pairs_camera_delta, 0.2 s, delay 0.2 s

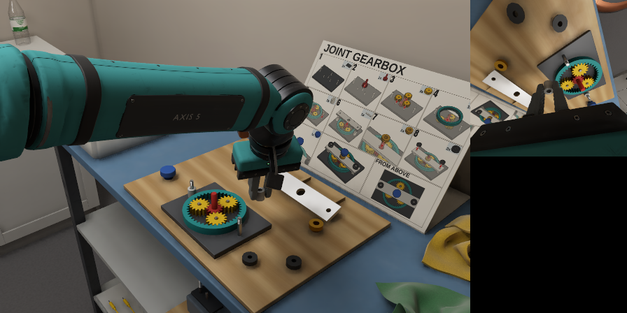R 47 65 841, -7 67 74, -96 15 -23, 17. Camera 591, -1 -86 -51

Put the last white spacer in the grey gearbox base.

position x=-36 y=+22 z=-20 rotation rx=+0.1 ry=-9.3 rz=-5.2 grip=-7
